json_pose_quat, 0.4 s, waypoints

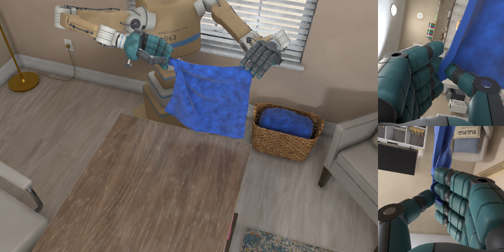R 556 -268 1213, 61 74 -27, -79 59 -18, 0, tips 0 -22 177, 43 -1 182, 14 -1 182, -14 -1 182, -43 -1 182. L 789 19 1209, 45 -89 0, -23 -12 -96, 0, tips 0 18 180, 43 -6 184, 14 -6 184, -14 -6 184, -43 -6 184. Camera 1728 -751 2145, -61 31 -73, 45 89 0
{"right": {"position": [0.556, -0.268, 1.213], "rotation": [0.567, -0.406, 0.687, 0.205], "gripper": 0.000, "thumb": [0.000, -0.022, 0.177], "index": [0.043, -0.001, 0.182], "middle": [0.014, -0.001, 0.182], "ring": [-0.014, -0.001, 0.182], "little": [-0.043, -0.001, 0.182]}, "left": {"position": [0.789, 0.019, 1.209], "rotation": [0.073, -0.255, 0.660, -0.703], "gripper": 0.000, "thumb": [0.000, 0.018, 0.180], "index": [0.043, -0.006, 0.184], "middle": [0.014, -0.006, 0.184], "ring": [-0.014, -0.006, 0.184], "little": [-0.043, -0.006, 0.184]}}

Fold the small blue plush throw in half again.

{"right": {"rotation": [0.567, -0.405, 0.687, 0.206], "thumb": [0.000, -0.009, 0.172], "index": [0.043, -0.007, 0.179], "middle": [0.014, -0.006, 0.179], "ring": [-0.014, -0.007, 0.179], "little": [-0.043, -0.007, 0.179]}, "left": {"thumb": [0.000, 0.013, 0.179], "index": [0.043, -0.002, 0.182], "middle": [0.014, -0.002, 0.182], "ring": [-0.014, -0.002, 0.182], "little": [-0.043, -0.002, 0.183]}}
